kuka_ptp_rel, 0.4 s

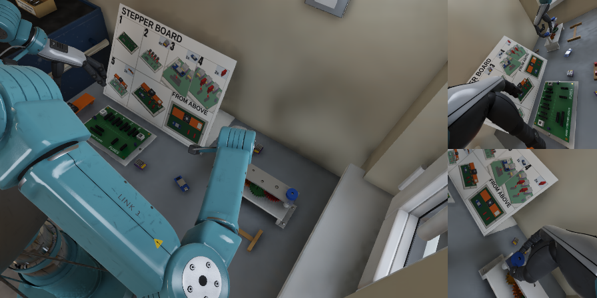R joints -37 54 24 114 53 -46 5, 333 -465 116, 0 0 -100, 100 4 0, 19, tips 15 23 125, 16 70 125, 7 44 70. L joints 39 20 -59 119 33 -80 18, 367 -15 180, 0 0 -100, -59 80 0, 96, tips 15 12 123, 21 -106 124, 4 -106 125. Torso joints 405. Base. Camera -119 -539 786, 57 12 -81, 31 -95 7

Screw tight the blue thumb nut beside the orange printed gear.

R: GRIP(3.4)
R: SET_thumb({thumb_x -9.0, thumb_y 11.0, thumb_z -0.7})
R: SET_index({index_x 9.4, index_y -10.8, index_z -0.8})
